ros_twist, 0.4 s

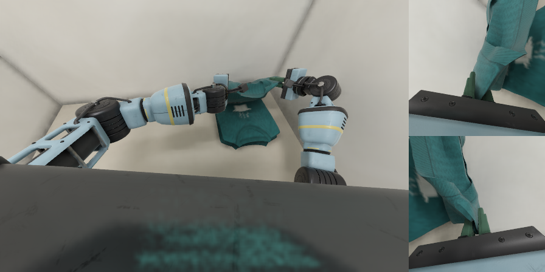R 693 -264 988, 76 50 -41, 43 8 90, 8. L 650 -54 990, 89 -24 -40, -43 -8 -90, 9. Base. Camera 142 5 1373, 53 4 -85, 7 -100 0

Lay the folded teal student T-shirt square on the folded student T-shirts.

right_twist: {linear: {x: -0.028, y: -0.006, z: -0.027}, angular: {x: 0.00, y: 0.05, z: 0.00}}
right_gripper: {position: 0.006}
left_twist: {linear: {x: -0.028, y: -0.007, z: -0.029}, angular: {x: -0.02, y: 0.03, z: 0.00}}
left_gripper: {position: 0.004}
cmd_vel: {linear: {x: 0.000, y: 0.000}, angular: {z: 0.000}}
